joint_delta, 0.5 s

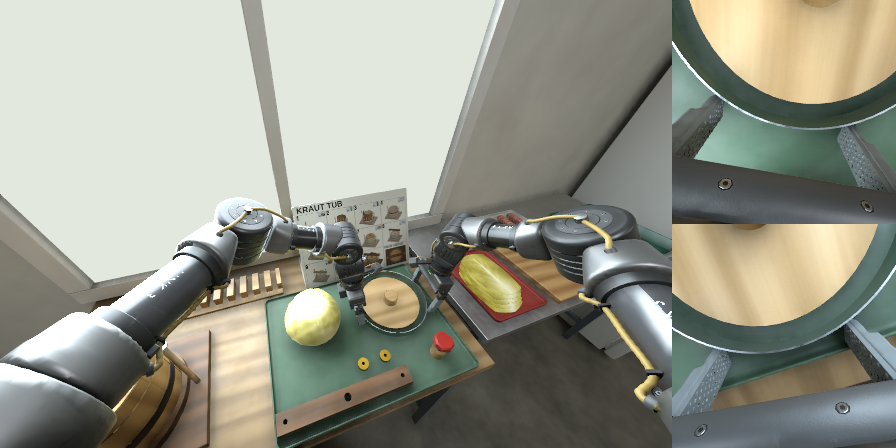R joints 89 21 -129 66 -48 22 -144, 612 -243 28, -5 16 -99, 96 27 0, 106. L joints 84 -2 -115 70 -55 3 -89, 550 -21 27, 4 -16 -99, -96 -27 0, 107. Torso joints 754. Base. Camera 137 8 682, 78 7 -62, 9 -100 0

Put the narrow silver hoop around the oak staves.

R594503536587444528536499 L586560564634446504578499 B500500500
